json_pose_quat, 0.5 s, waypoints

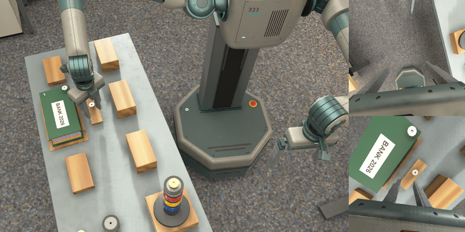R 274 -659 850, 0 0 -100, -68 74 0, 44. L 639 -27 1026, 0 0 -100, 0 -100 0, 128. Base. Camera 1058 -482 1986, -54 10 -84, 12 99 4
{"right": {"position": [0.274, -0.659, 0.850], "rotation": [0.002, 0.363, -0.932, -0.002], "gripper": 0.044}, "left": {"position": [0.639, -0.027, 1.026], "rotation": [0.001, -1.000, 0.000, 0.001], "gripper": 0.128}, "base": [0.000, 0.000, 0.000]}

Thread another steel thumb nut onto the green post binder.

{"right": {"position": [0.232, -0.668, 0.843], "rotation": [-0.001, 0.518, -0.855, -0.001]}}
